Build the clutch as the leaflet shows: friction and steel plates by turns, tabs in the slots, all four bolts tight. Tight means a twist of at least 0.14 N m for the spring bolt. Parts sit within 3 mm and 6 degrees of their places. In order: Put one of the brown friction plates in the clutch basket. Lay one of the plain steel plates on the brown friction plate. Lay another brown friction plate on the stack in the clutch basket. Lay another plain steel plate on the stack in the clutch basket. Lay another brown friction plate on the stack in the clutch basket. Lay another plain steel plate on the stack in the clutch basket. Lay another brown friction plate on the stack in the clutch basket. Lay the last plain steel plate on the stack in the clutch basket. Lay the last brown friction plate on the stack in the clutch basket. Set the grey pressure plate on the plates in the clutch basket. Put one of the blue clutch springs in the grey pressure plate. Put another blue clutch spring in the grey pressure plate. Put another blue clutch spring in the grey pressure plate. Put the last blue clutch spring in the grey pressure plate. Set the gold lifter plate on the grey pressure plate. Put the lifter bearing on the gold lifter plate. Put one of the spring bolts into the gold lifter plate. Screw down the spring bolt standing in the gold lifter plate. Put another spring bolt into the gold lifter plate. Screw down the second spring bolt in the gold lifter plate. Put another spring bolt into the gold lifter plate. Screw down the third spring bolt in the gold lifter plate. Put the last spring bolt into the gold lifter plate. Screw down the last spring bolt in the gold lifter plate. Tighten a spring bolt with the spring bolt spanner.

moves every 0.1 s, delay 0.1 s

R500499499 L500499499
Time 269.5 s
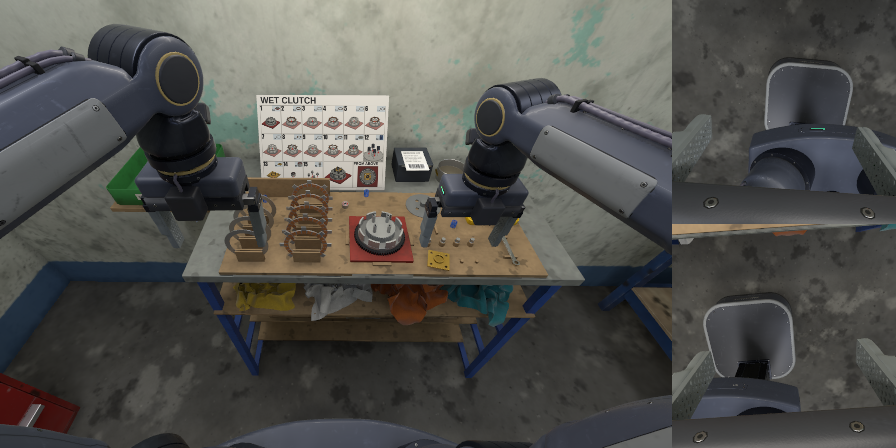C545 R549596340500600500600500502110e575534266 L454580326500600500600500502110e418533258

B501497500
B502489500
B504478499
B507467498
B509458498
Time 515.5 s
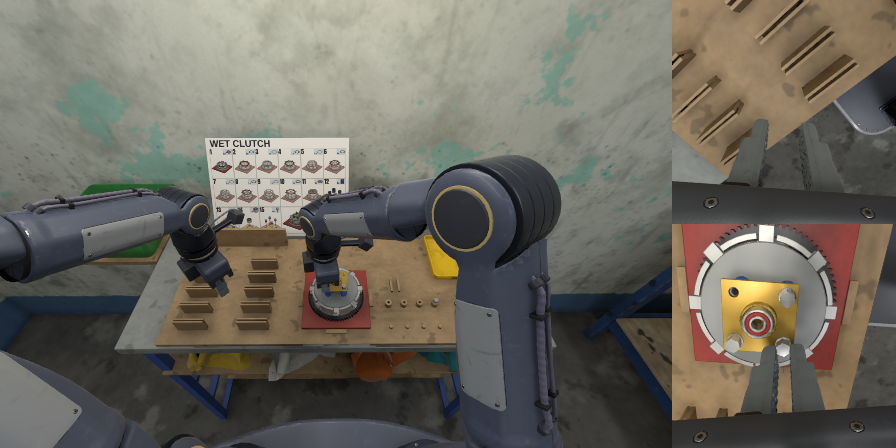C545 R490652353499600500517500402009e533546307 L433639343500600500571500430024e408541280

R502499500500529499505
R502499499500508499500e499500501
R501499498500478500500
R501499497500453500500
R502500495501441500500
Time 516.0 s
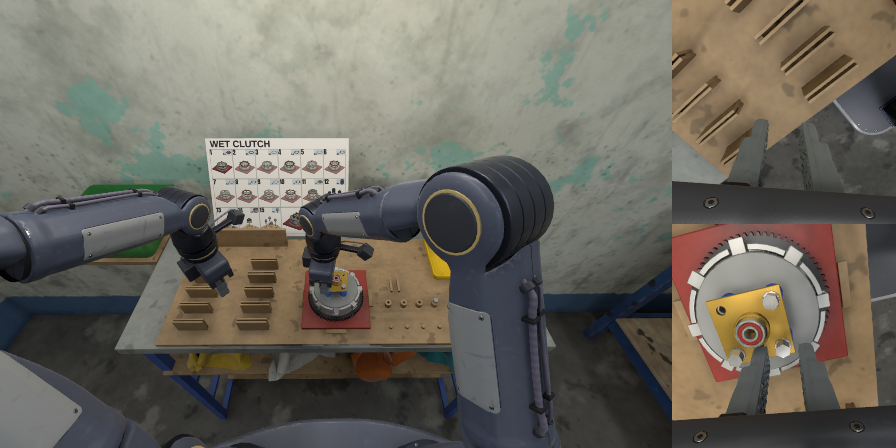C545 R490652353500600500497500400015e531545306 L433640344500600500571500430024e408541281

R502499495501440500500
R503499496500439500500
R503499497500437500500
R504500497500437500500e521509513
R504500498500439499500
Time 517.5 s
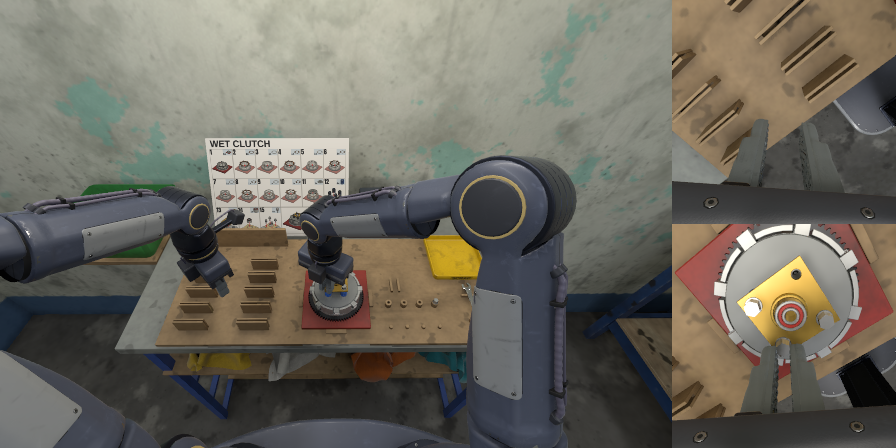C545 R491652351500600500587500451009e541548311 L433640343500600500571500430024e408541280

R500499502500563500500
R501499502500560500500
R502499502500556500500
R502499501500545500515
R502499500500528499505
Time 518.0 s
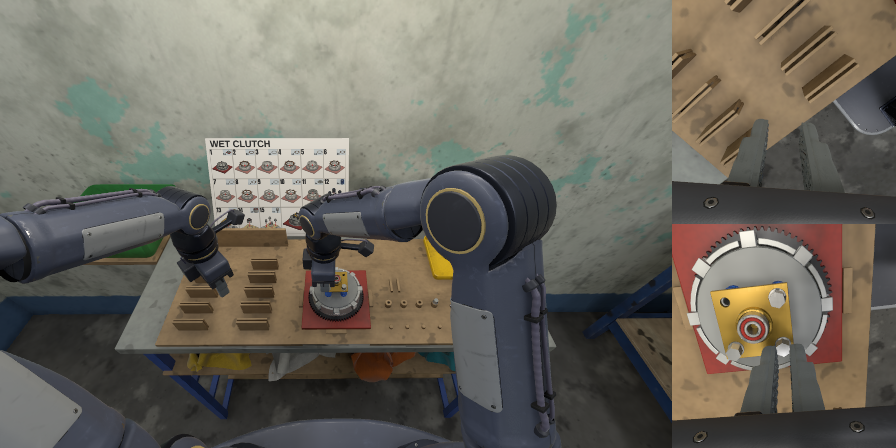C545 R490652353499600500490500400009e532545306 L433640343500600500571500430024e408541280

R502499499500507499500
R502499497501479500500
R501499496501456500500e516503509
R502500496500445500500
R503501497500446500500
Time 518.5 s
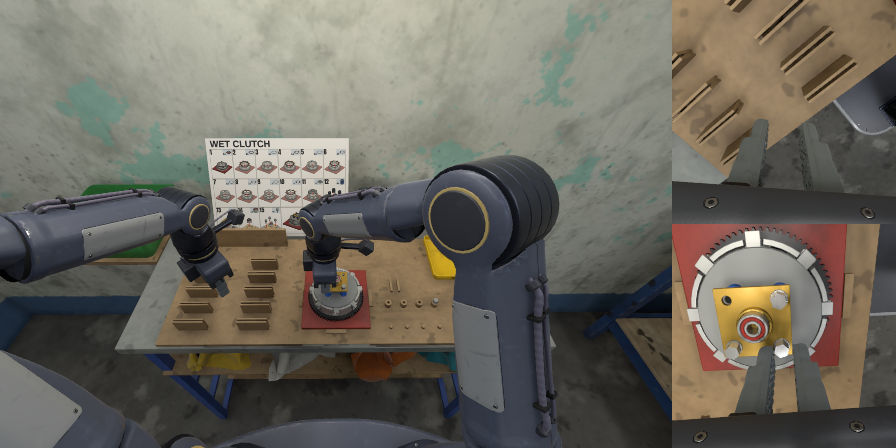C545 R490652353500600500515500401014e532545306 L433639344500600500571500430024e408541281

R503501498500454500500
R502501498500464500486
R502501499500479500500
R502501498500492500500
hold
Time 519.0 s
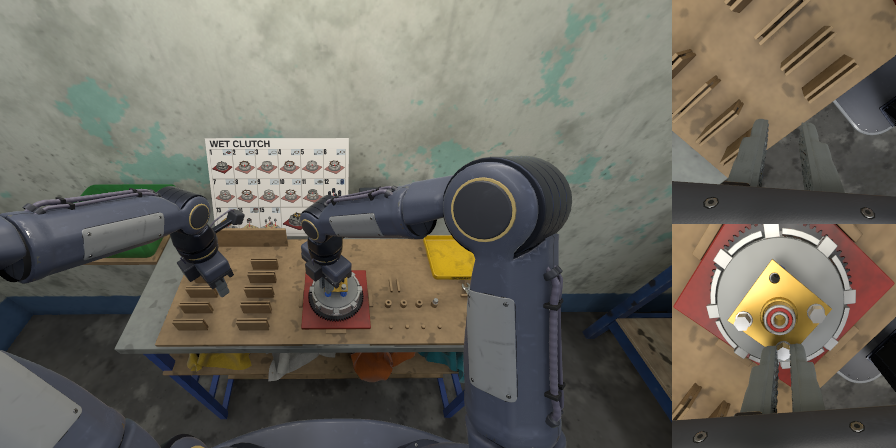C545 R491652352500600500570500428009e538547310 L433640343500600500571500430024e408541280

hold
hold
R501501499500514500500
R501501499500527500500
R501501499500533500500
R501501500500533500500
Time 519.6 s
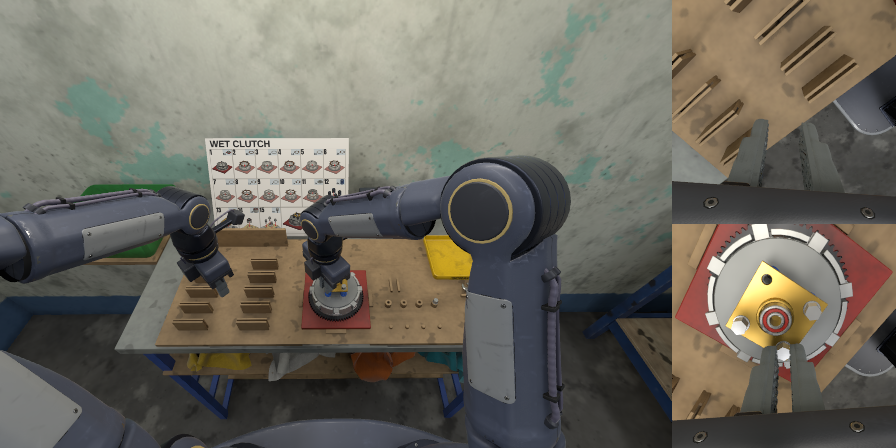C545 R491652352499600500562501422009e537547309 L433640344500600500571500430024e408541281

R501501500500533500500
R501501500500532500500
R501501499500521500500
hold
hold
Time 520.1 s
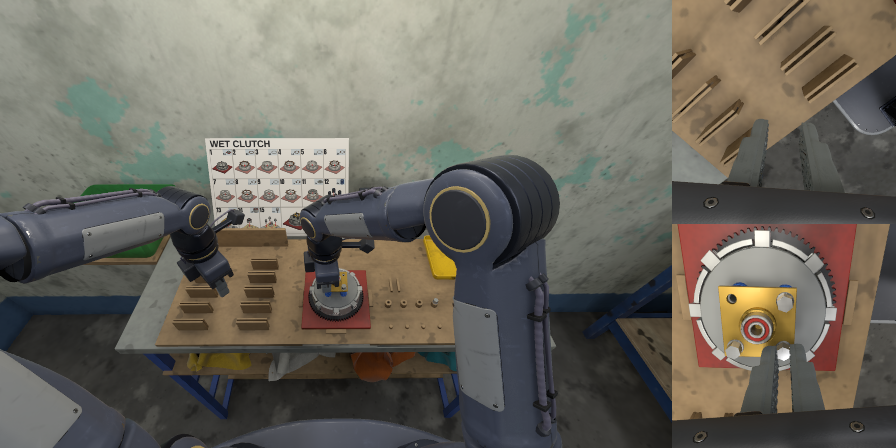C545 R490652353500600501513501401009e532545307 L433640344500600500571500430024e408541281

hold
R501501499499501500514
R501501499499501500507
hold
R501500499
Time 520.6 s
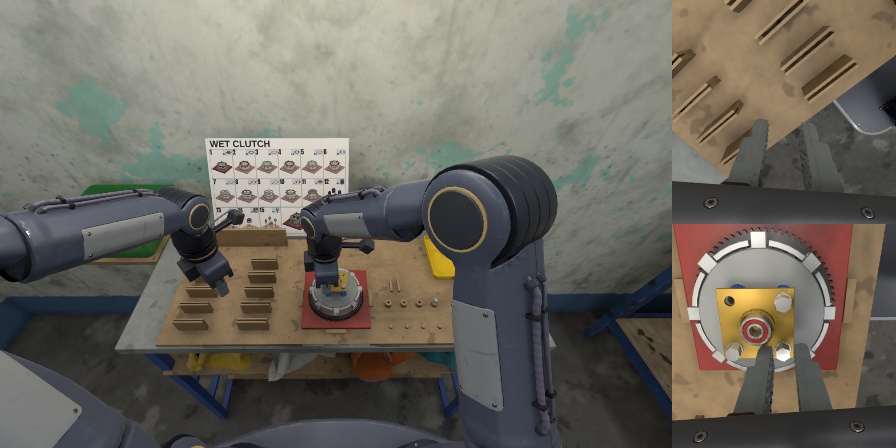C545 R490653353500600500509500400015e532546307 L433639344500600500571500430024e408541281

R501499498501491500500e506501503
R501499498501472500500
R502499497500457500500
R502499497500451500500
R502499497500451500500
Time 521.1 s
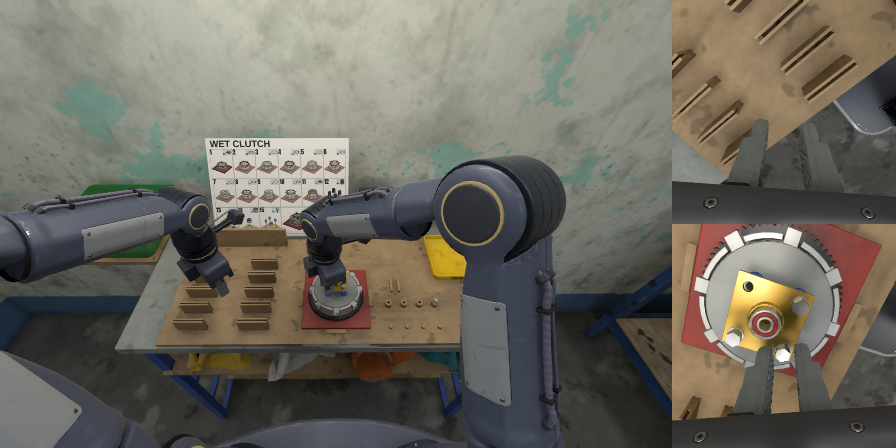C545 R491653352500600500542500409016e536546309 L433639344500600500571500430024e408541281

R502500498500451500500
R502500498500462500484
R502500499500480500500
R501499499
hold
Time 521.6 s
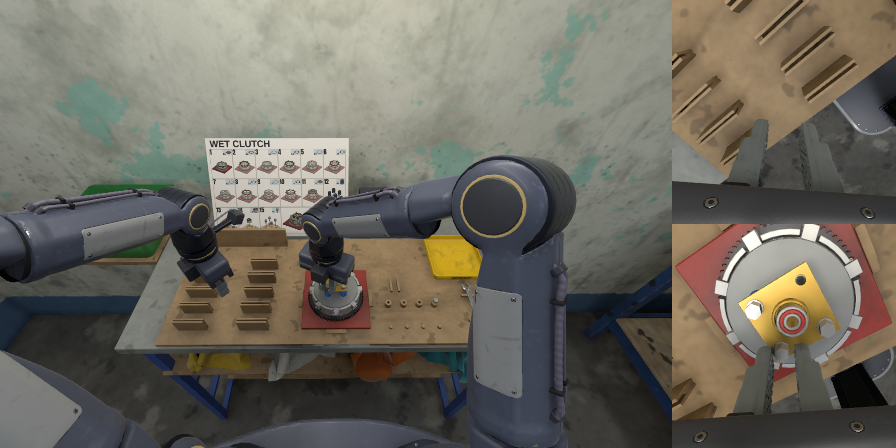C545 R491653352500600500591500458016e541548312 L433639343500600500571500430024e408541280

hold
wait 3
R501499499500515500500
R501499499500529500500
R500499499500536500500
R500499499500538500500e491498496
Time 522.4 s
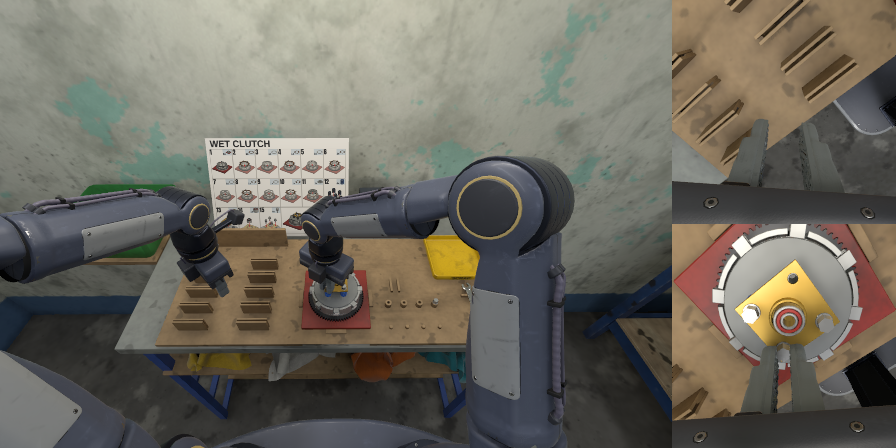C545 R491653352500600500581501442009e540548311 L433639343500600500571500430024e408541280

R501499500500537500500
R501499500500538500500
R501499500500539500500
R501499500500535500500
R501499499500522500500
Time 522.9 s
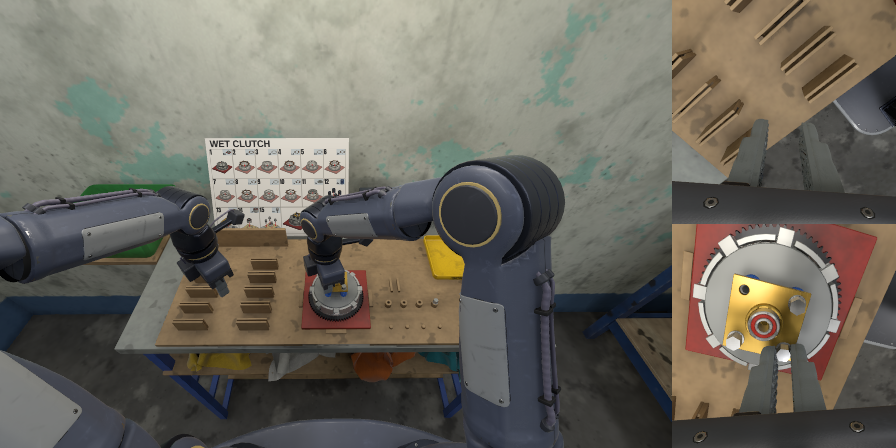C545 R490653353500600500528500404010e534546308 L433639343500600500571500430024e408541280

R501499499500509500500
hold
hold
R501499499500500500515
R501499499500500500506
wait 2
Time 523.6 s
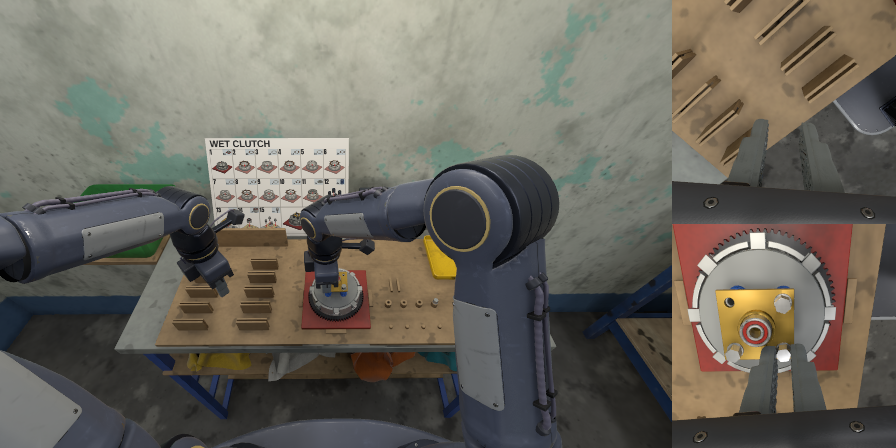C545 R490653353500600500508500400010e533546307 L433639343500600500571500430024e408541280

hold
hold
hold
hold
R501492499
R501479498
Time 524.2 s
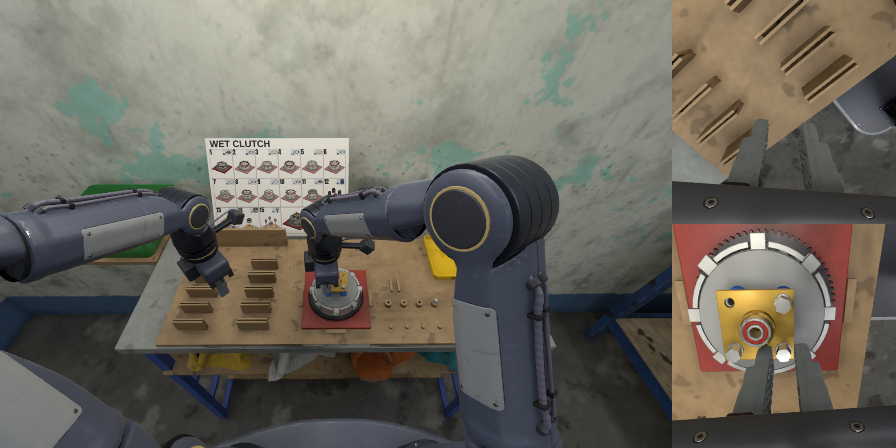C545 R491653353500600500508500400016e533546307 L433639344500600500571500430024e408541280

R508474498500499500500
R522482499500496500500
R539495500500493500504
R552506499500491500500
R558513499500491500500
